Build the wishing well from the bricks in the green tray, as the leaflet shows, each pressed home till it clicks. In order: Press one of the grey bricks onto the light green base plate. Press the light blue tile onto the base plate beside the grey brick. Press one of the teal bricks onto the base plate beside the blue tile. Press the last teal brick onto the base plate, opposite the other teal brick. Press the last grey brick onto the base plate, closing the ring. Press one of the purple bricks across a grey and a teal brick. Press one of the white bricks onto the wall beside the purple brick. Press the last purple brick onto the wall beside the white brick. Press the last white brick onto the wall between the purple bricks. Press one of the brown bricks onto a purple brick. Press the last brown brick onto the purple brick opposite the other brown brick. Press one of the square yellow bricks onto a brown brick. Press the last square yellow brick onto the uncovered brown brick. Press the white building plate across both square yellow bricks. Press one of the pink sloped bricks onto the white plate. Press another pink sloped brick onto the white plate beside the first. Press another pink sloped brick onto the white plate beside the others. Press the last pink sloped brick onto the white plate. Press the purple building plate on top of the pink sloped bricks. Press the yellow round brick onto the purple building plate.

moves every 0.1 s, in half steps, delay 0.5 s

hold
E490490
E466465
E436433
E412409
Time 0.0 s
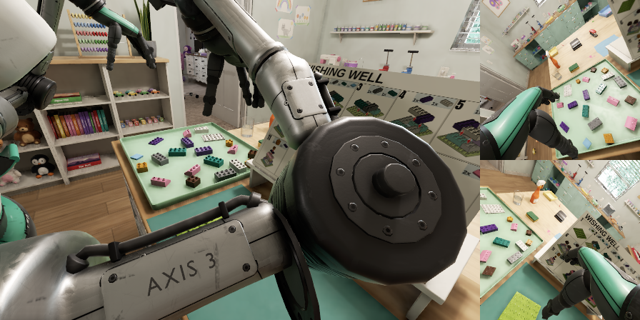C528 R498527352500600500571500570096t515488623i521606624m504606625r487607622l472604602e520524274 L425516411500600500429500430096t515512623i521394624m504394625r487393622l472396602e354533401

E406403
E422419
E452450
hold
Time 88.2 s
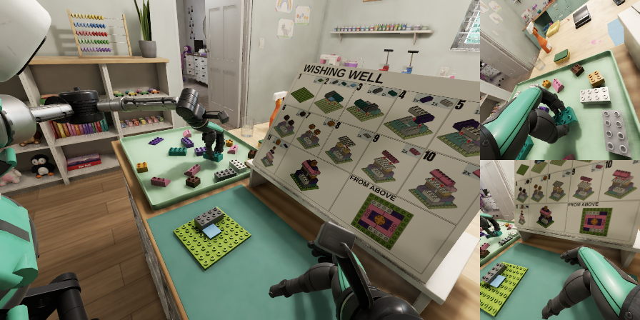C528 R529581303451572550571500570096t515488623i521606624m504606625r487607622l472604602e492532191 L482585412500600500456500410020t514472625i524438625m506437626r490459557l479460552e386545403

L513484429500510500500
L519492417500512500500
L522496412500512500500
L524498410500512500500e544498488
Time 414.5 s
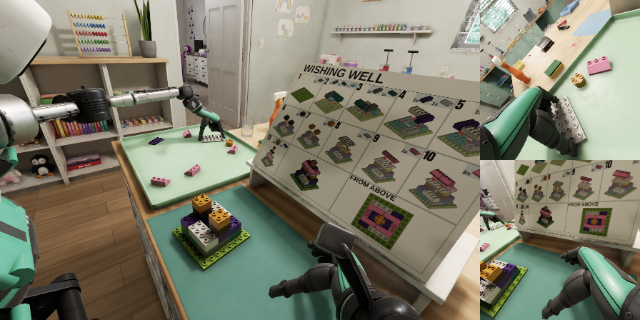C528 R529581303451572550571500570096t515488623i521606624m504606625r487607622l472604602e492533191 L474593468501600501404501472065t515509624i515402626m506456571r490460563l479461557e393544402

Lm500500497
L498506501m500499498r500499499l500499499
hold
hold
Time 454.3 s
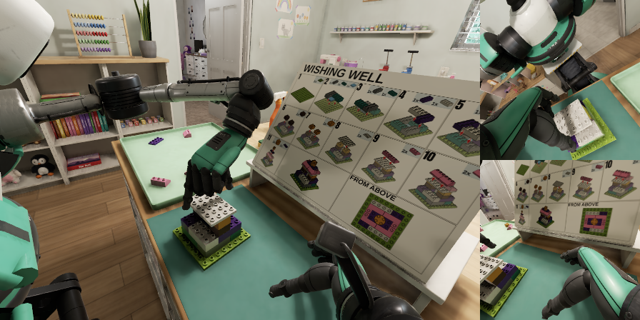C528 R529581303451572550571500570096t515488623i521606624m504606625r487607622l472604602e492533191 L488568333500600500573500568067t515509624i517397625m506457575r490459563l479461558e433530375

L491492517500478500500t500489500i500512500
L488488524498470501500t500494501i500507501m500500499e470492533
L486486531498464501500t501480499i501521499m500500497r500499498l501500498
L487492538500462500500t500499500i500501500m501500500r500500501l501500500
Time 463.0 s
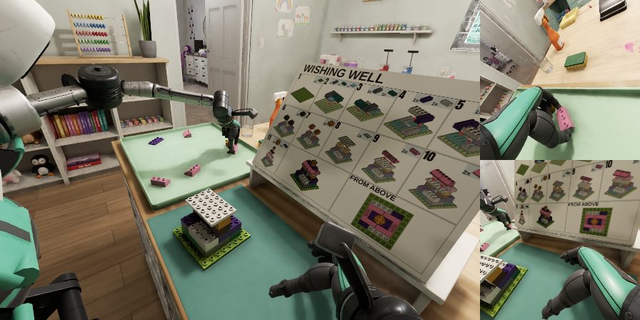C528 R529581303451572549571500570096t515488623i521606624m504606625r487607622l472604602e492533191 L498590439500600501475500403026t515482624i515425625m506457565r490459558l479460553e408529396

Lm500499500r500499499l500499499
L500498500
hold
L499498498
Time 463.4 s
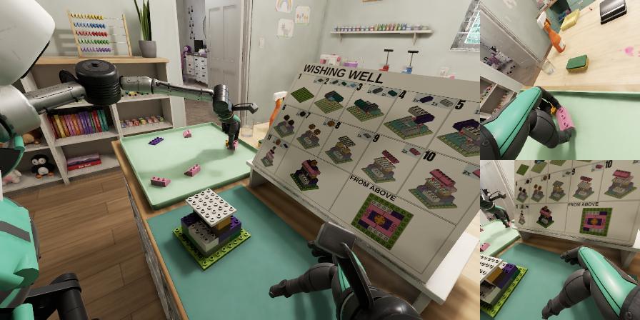C528 R529581303451572550571500570096t515488623i521606624m504606625r487607622l472604602e492533191 L498585439500600500475500403027t515482624i515425625m506456563r490459557l479459551e408526395

L495494494500502500500
L490490490500506500500
L481482479499514498500
L474474467499520498500
L471472457499528498500
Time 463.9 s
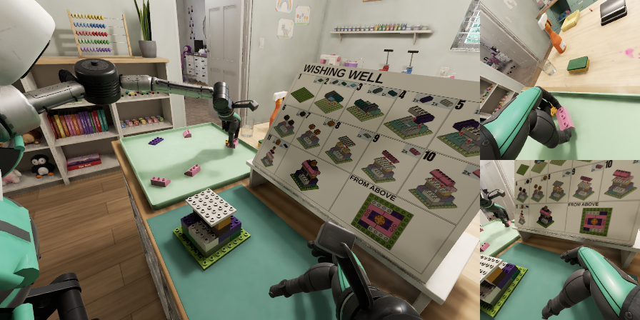C528 R529581303451572549571500570096t515488623i521606624m504606625r487607622l472604602e492533191 L498584439500600500475500403027t515482624i515425625m506455563r490458556l478458551e408526395

L471474449498536501500e438480515
L473480450498538501500e443484512
L476482450498538501500
L479482450498540501500
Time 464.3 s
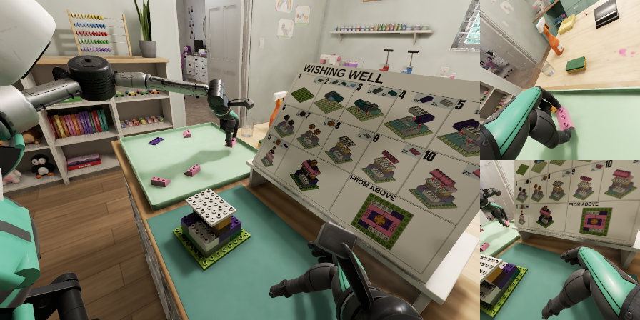C528 R529581303451572549571500570096t515488623i521606624m504606625r487607622l472604602e492533191 L494581435501600500466501406027t515482624i515425625m506455563r490458556l478458551e400523398

L478486449498540501500
L479484450499538498500
L479482450499538498500
L479482450498538501500
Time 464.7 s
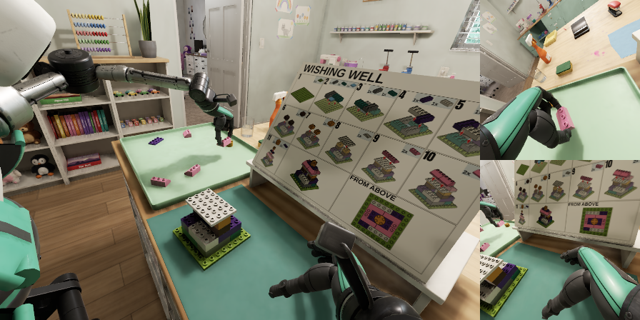C528 R529581303451572550571500570096t515488623i521606624m504606625r487607622l472604602e492533191 L489576424501600500442501419027t515482624i515425625m506455563r490458556l478458551e388520401

L481482449498538501500e467496500
L481484449498538501500e469496499
L481482449498538501500e474500500
L487486447498538501500e483502501
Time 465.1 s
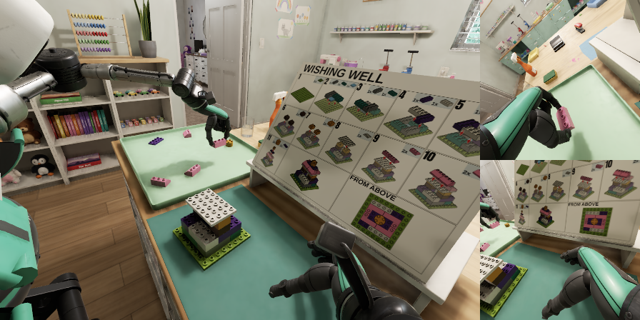C528 R529582303451572549571500570096t515488623i521606624m504606625r487607622l472604602e492533191 L484573415501600500423501436027t515482624i515425625m506455563r490458556l478458551e381520402

L496490442500538500500
L508488438499538498500
L512488435497538500500
L513492432498538501500
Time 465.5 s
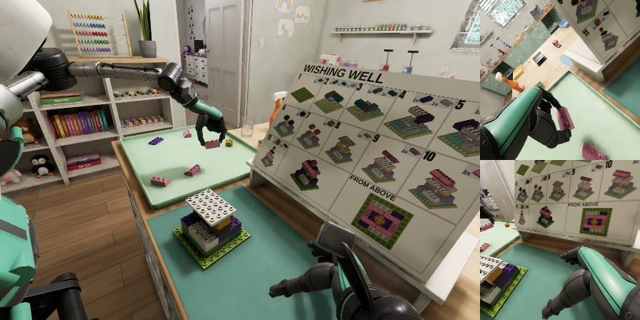C528 R529581303451572550571500570096t515488623i521606624m504606625r487607622l472604602e492532191 L480569403500600500407500463027t515482624i515425625m506455563r490458556l478458551e372520402

L513492432500538500500t500485497r500499500
L514492433500538500500e527496499
L514492433500538500500e533494497
L514490433498538501500e536498497
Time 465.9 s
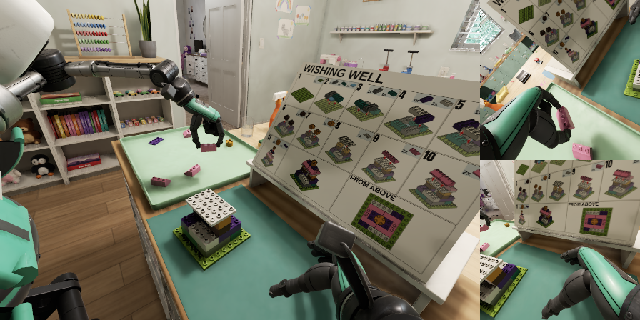C528 R529581303451572549571500570096t515488623i521606624m504606625r487607622l472604602e492533191 L480567389500600500400500491027t515482624i515425625m506455563r490458556l478458551e373521402

L514490433497538500500e536502497
L514492433499538498500
L513492432500538500500
L513492432498538501500
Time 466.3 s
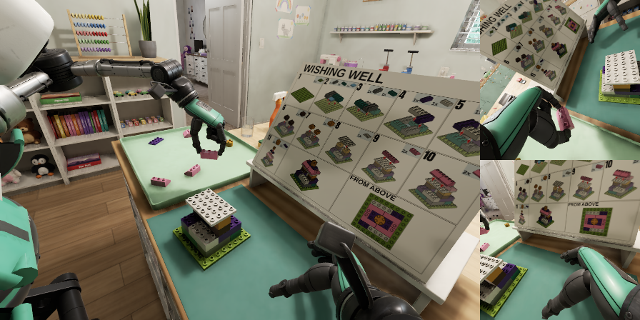C528 R529582303451572549571501570096t515488623i521606624m504606625r487607622l472604602e492533191 L483565375500600500402500520027t514482624i515425625m506455563r490457556l478458551e379520402

L514492431497536500500
L519496424499532498500e555500485
L523502419499528498500e558496480
L524504420497522500500
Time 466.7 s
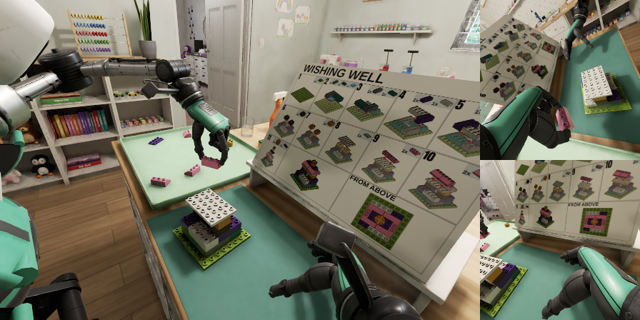C528 R529581303451572549571500570096t515488623i521606624m504606625r487607622l472604602e492533191 L486563360500600500412500547027t514482624i515425625m506455563r490457556l478458551e387521401

L521504430497516500500
L516512449497510500500
L511514466499506498500
L505514481
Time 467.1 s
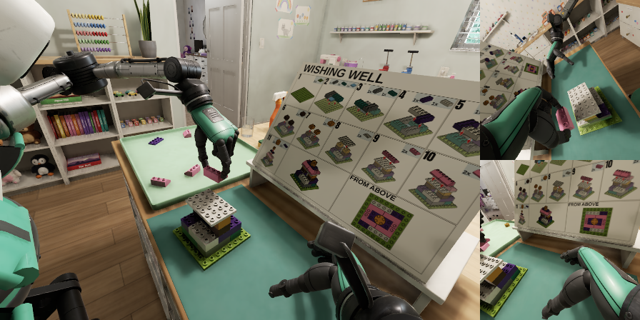C528 R529582303451572549571501570096t515488623i521606624m504606625r487607622l472604602e492533191 L490563346500600500424500565027t514482624i515425625m506455563r490457556l478458550e396521399

L501512492500502500500
L500506497
hold
hold
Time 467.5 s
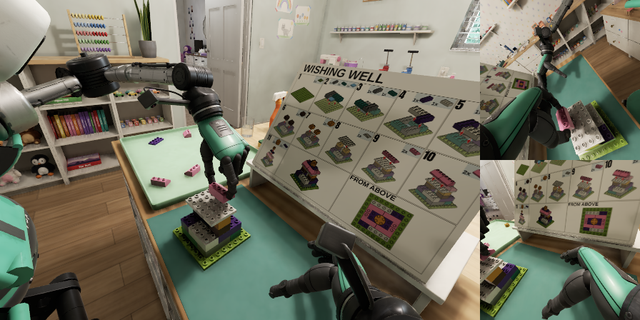C528 R529582303451572549571501570096t515488623i521606624m504606625r487607622l472604602e492532191 L494565332499600498432501573027t514482624i515425625m506455563r490457556l478458550e408522395

hold
L499500498
L499502498
L500506497501498502500
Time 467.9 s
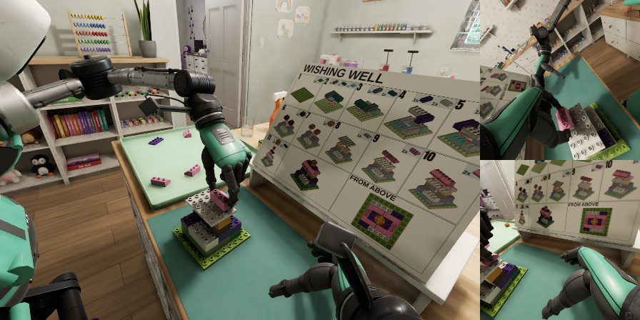C528 R529581303451572549571500570096t515488623i521606624m504606625r487607622l472604602e492532191 L495566331499600498433501574027t514482624i515425625m506455563r490457556l478458550e409523394

L500506497
L500504497
L500504497
L500504500
L500504500
L500504500
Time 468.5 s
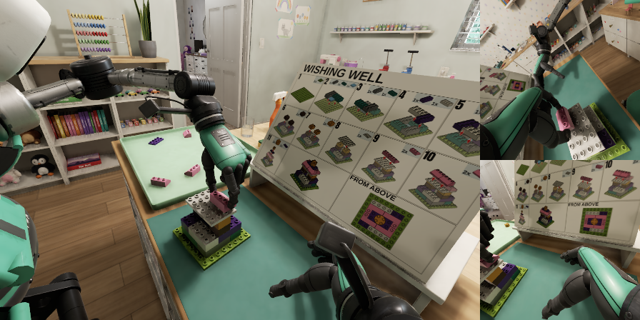C528 R529581303451572549571500570096t515488623i521606624m504606625r487607622l472604602e492532191 L495567331499600499432500573027t514482624i515425625m506455563r490457556l478458550e409523394

L500504500e500492500
L500504500e500492500
L499506498
L500498500
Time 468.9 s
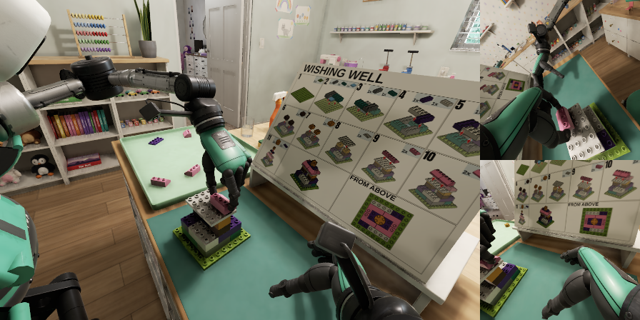C528 R529581303451572549571500570096t515488623i521606624m504606625r487607622l472604602e492532191 L495568330499600499432500573027t514482624i515425625m506455563r490457556l478458550e409523394

hold
Lt502484498
R500500500
hold
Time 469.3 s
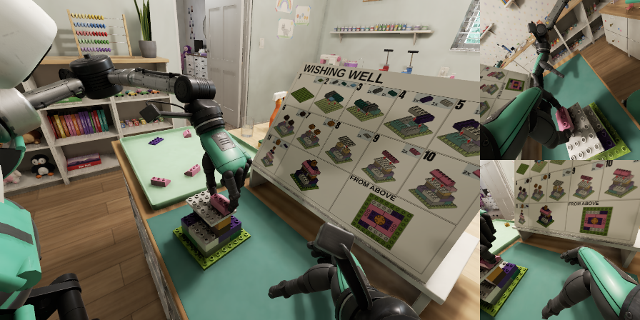C528 R529582303451572549571500570096t515488623i521606624m504606625r487607622l472604602e492534191 L495569330499600499432500573027t514483624i515426625m506455563r490457556l478458550e409523394

hold
Lt503475494i503523494m500500501l500500501
L500502500t504462488i505535488
Lt504461487i505536487
L499502498i504537486m500500499
Lt503462487
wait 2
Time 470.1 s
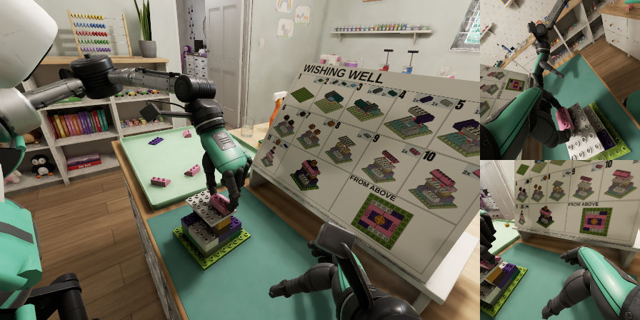C528 R529582303451572549571500570096t515488623i521606624m504606625r487607622l472604602e492534191 L495569331499600499432500573026t515482624i516426625m506455564r490457556l478458551e409522394

hold
L501506502
L501512502
L501518502
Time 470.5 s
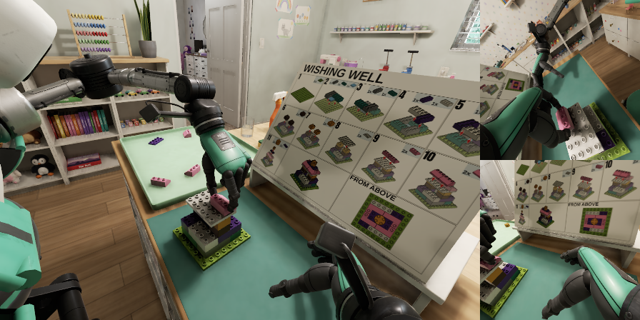C528 R529582303451572550571500570096t515488623i521606624m504606625r487607622l472604602e492533191 L495569330499600499432500573026t514481624i515426625m506455563r490457556l478458551e409522394

L501520502
L501522502
L501522502
L501522502
L501524502
L501526502
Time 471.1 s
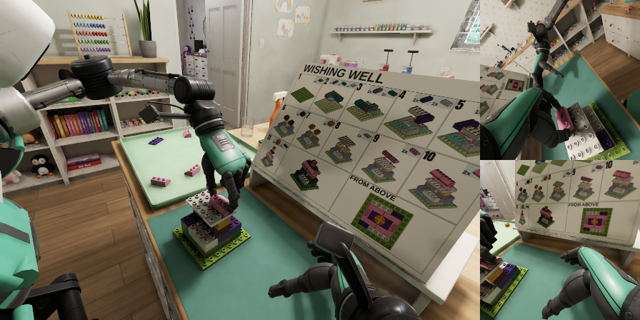C528 R528581303451572550571500570096t515488623i521606624m504606625r487607622l472604602e492533191 L495570330499600499432501573026t514481624i515426625m506455563r490457556l478458551e409523394

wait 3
L501508502
L501512502
L501512502
L498506501
hold
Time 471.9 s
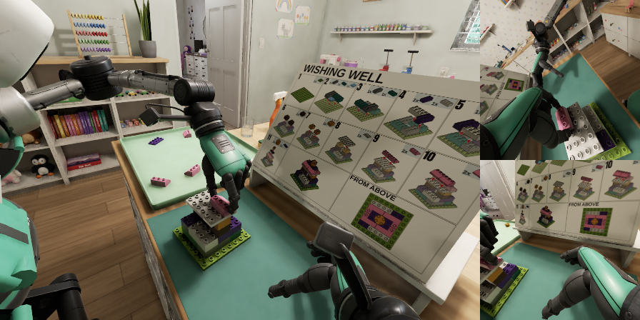C528 R528581303451572550571500570096t515488623i521606624m504606625r487607622l472604602e492533191 L495570330500600499432501573026t514482624i515426625m506455563r490457556l478458551e409523394

hold
hold
L501506502t503470492i504529492
L501504502t501490499i501510499
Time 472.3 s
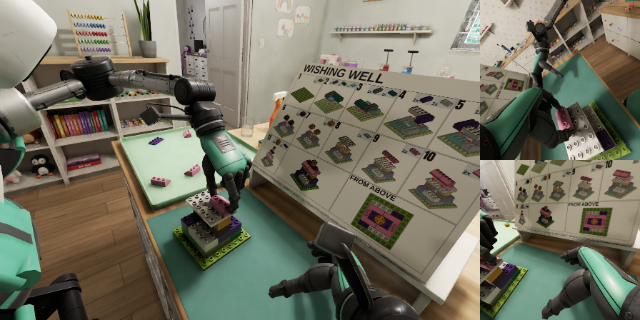C528 R528581303451572550571500570096t515488623i521606624m504606625r487607622l472604602e492534191 L495570330499600499432500573026t514482624i515426625m506455563r490457556l478458551e409523394

Lt500501500i500499500
L500502500t500501500i500499500
L498496501t500501500i500499500
L500488503t500502500i500498500
L501482502t500506500i500495500m500501502r500501501l500501501
L500478500t501508500i500491500m500501506r500500503l500500503
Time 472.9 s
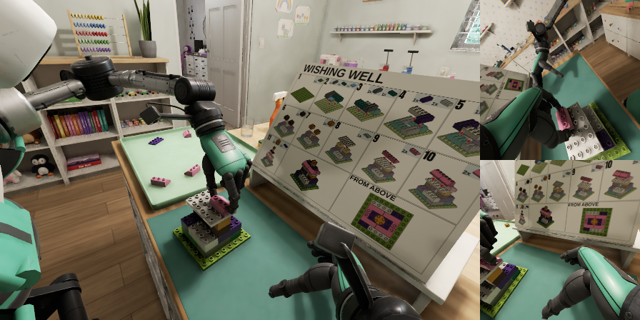C528 R529581303451572550571500570096t515488623i521606624m504606625r487607622l472604602e492534191 L495570330499600499432500573028t514483624i515425625m506455563r490457556l478458551e409523394

L499478498t501505500i500493500m500502507r500502506l500501504
L499482498i500498500m500501507r500501503
Lm500500506r500503504l501503504
L500496500r500502503l501502503
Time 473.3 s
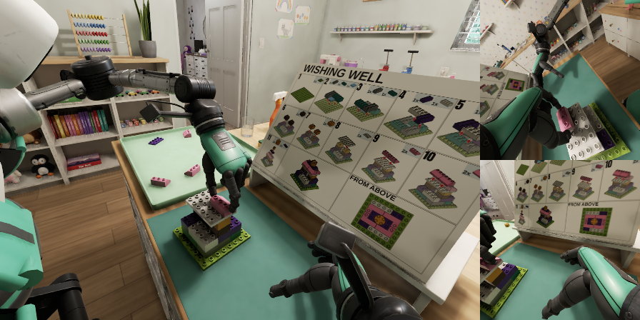C528 R529581303451572550571500570096t515488623i521606624m504606625r487607622l472604602e492534191 L495568331499600499432500573031t514485624i515422625m506455563r490457556l478458551e409523394

Lt500499500l501501503
Lr500500502
Ll500500502
L498500504502496499500r500499502
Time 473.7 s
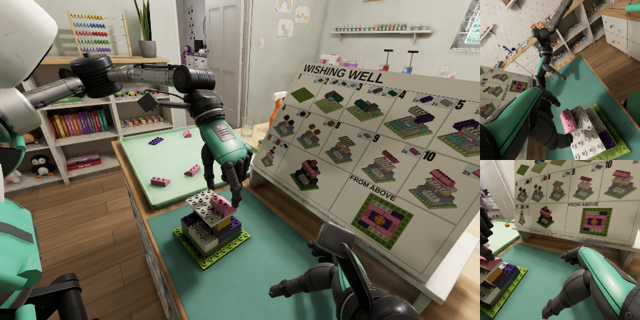C528 R529581303451572550571500570096t515488623i521606624m504606625r487607622l472604602e491533191 L495564330499600499432500573039t515491624i515416625m506457572r490459561l478460556e409522394

L495496509502492499500
L489492519502486499500e477480506
L485492530502480499500
L479494544502472499500
L476500557502466499500
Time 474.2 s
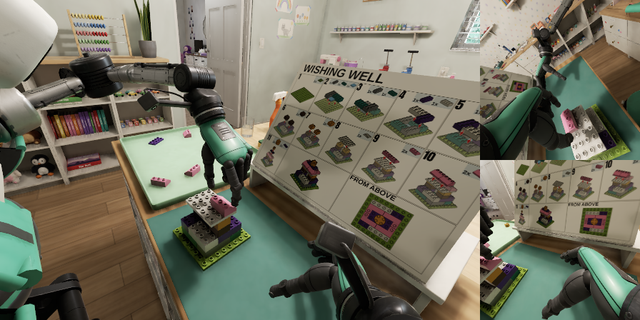C528 R529582303451572550571500570096t515488623i521606624m504606625r487607622l472604602e492534191 L495564331499600499431500573039t515490624i515416625m506456574r490460565l478461560e409521394

L474500564500462500500
L475502565500462500500e443486514
L475504565501462502500e446486509
L476502567501462502500e449490507
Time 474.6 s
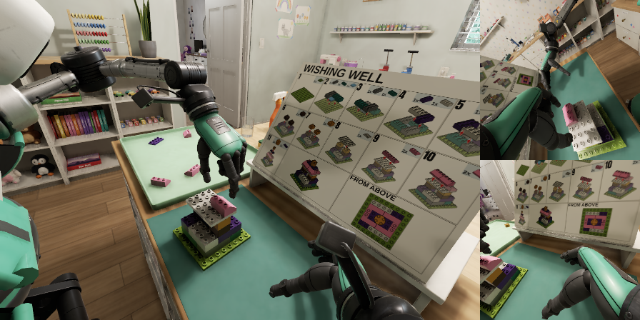C528 R529581303451572550571500570096t515488623i521606624m504606625r487607622l472604602e492533191 L492563337500600500421500562039t515490624i515416625m506456574r490460566l478461560e402518396

L476502567500462500500e449496507
L476504567500462500500e451498505
L475502565501462502500
L475504565501462502500
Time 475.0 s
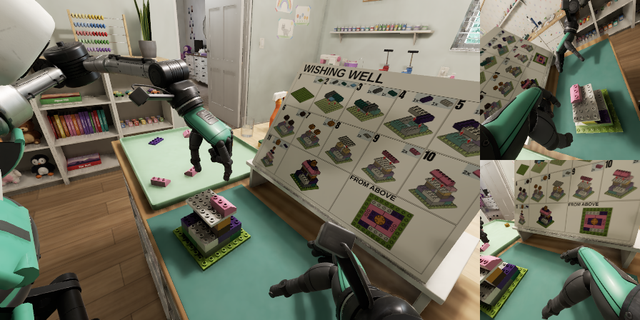C528 R529581303451572550571500570096t515488623i521606624m504606625r487607622l472604602e492533191 L487563349500600500409500540039t515490624i515416625m506456574r490460566l478461560e392516399

L475504565501462502500
L476504567501462502500
L475504565502462499500e466500499
L475504565502462499500e468498497
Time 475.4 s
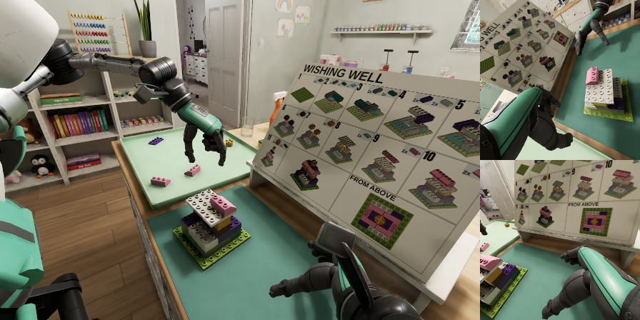C528 R529581303451572550571500570096t515488623i521606624m504606625r487607622l472604602e492533191 L481564366500600500400500509039t515490624i515416625m506456574r490460566l478461560e378515401

L475502565501464502500
L475504565501462502500
L476502567500462500500
L475504568500462500500
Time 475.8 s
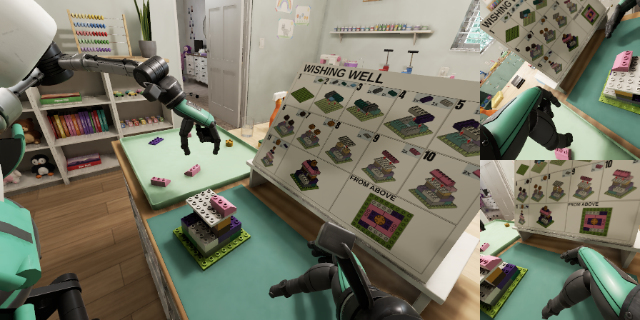C528 R529582303451572549571501570096t515488623i521606624m504606625r487607622l472604602e492533191 L476565380500600500402500481039t515490624i515416625m506456574r490460566l478461560e370516401

L475510568501462502500
L476514570501462502500e489502499
L477514571501462502500e489500499
L475514573501462502500e493504501
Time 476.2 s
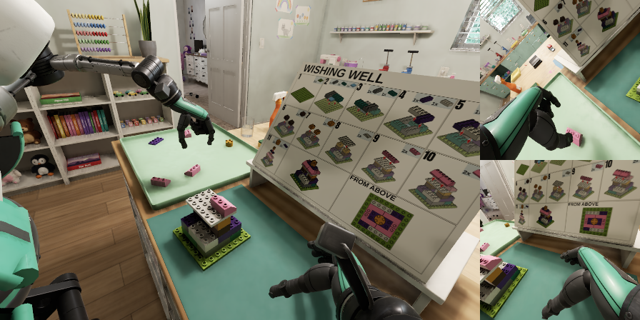C528 R529582303451572549571500570096t515488623i521606624m504606625r487607622l472604602e492533191 L471566394500600500411500454039t515490624i515416625m506456574r490460566l478461560e365517401

L474514571500462500500e496506501
L473512572502462499500e498506501
L475514573503462500500e504506502
L477514571501462502500e507502502
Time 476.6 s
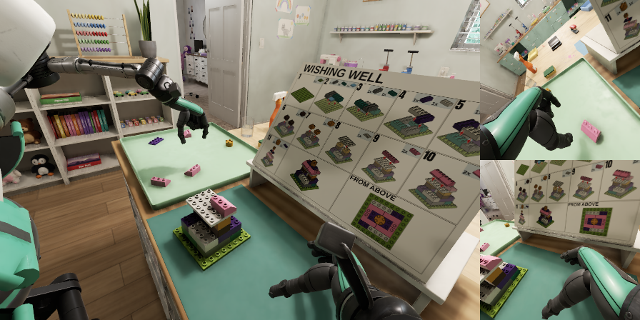C528 R529582303451572549571500570096t515488623i521606624m504606625r487607622l472604602e492533191 L466568407500600500425499434039t515490624i515416625m506456574r490460566l478461560e362518401

L477516571501462502500e512504503
L477512571502462499500e512500503
L474516571500462500500
L477510571500462500500
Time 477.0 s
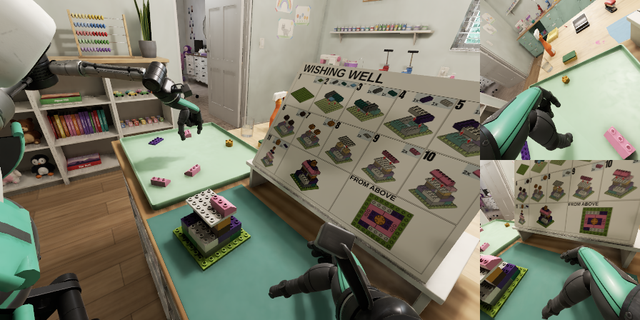C528 R529581303451572550571500570096t515488623i521606624m504606625r487607622l472604602e492533191 L460571425500600500450500413039t515490624i515416625m506456574r490460566l478461560e361519401

L474518571501462502500
L477514571503462500500
L478514573503462500500
L478514573500462500500e540500502
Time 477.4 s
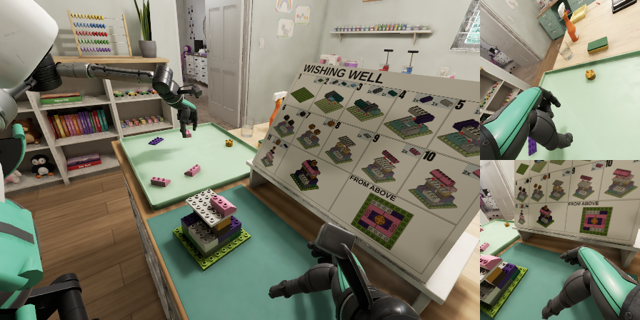C528 R529581303451572550571500570096t515488623i521606624m504606625r487607622l472604602e492534191 L455574439500600500473499404039t515490624i515416625m506456574r490460566l478461560e363520401

L475514573500462500500
L477516571503464500500
L478528563503470500500
L482536552500478500500
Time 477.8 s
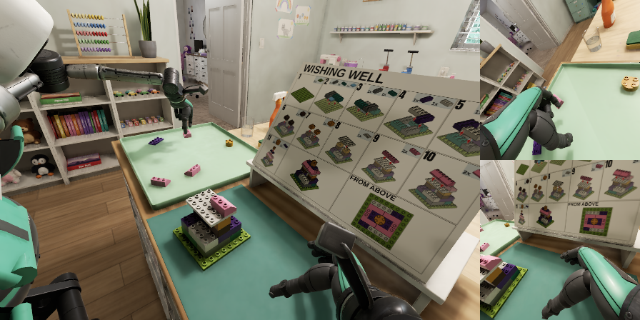C528 R529582303451572549571500570096t515488623i521606624m504606625r487607622l472604602e492533191 L450578454500600500502500400039t515490624i515416625m506456574r490460566l478461560e368521402

L487536533500486500500
L494534515
L498526504
L501516502
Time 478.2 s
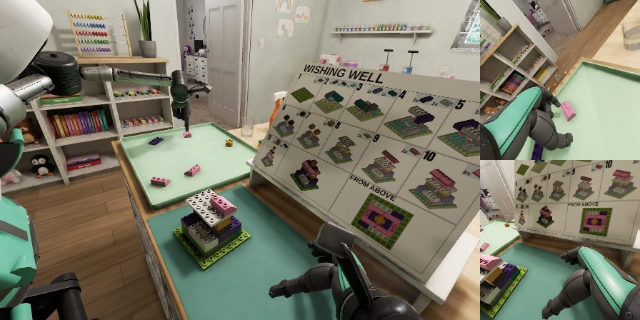C528 R529582303451572549571500570096t515488623i521606624m504606625r487607622l472604602e492533191 L445581470500600499528500404039t515490624i515416625m506456574r490460566l478461560e377523403

L500508500
hold
hold
L500498500
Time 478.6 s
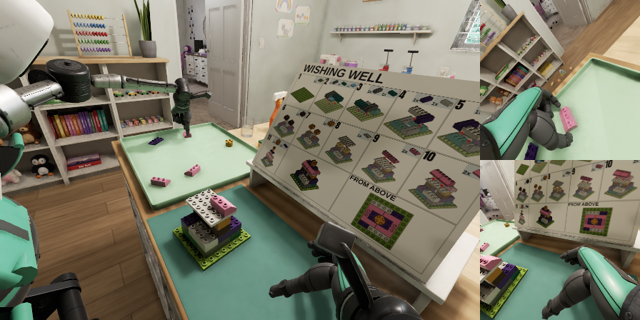C528 R529582303451572549571500570096t515488623i521606624m504606625r487607622l472604602e492533191 L443589476500600499537499407039t515490624i515416625m506456574r490460566l478461560e383527403

Lt500498500i500503500
L499498498500498500500t500495500i500505500
L496498498i500505500
Lt500496500i500505500
Lt500496500i500505500
Li500505500
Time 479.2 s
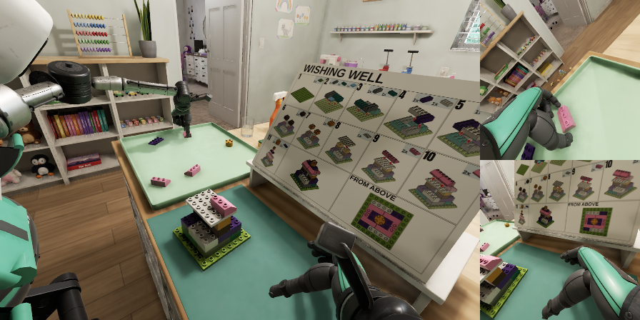C528 R529582303451572549571500570096t515488623i521606624m504606625r487607622l472604602e492533191 L443591476500600499536499407039t515490624i515416625m506456574r490460566l478461560e383528403

Lt500496500i500505500
Lt501497500i501504500
Lt501492499i501509499m500500498r500500498l501499498
Lt501486498i502514497m500500497r500500497
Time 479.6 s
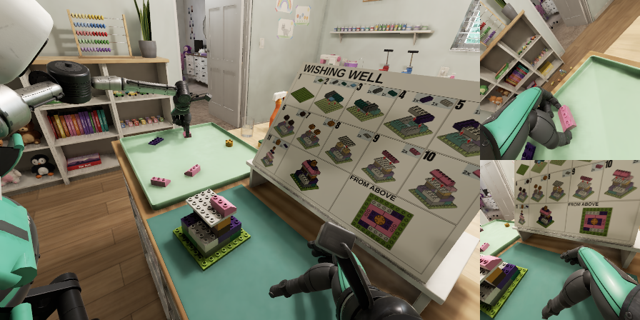C528 R529582303451572549571500570096t515488623i521606624m504606625r487607622l472604602e492533191 L443591476500600499537500407031t515486624i515422625m506456574r490460566l478461560e383528403

Lm500500497l501500497
Lt501484498i502515497m500500497r500500497l501500497
Li501514497m500500497r500500497
Lt501484497m500500497r500500497l500500498
Lm500500497r500500497l500500498
hold
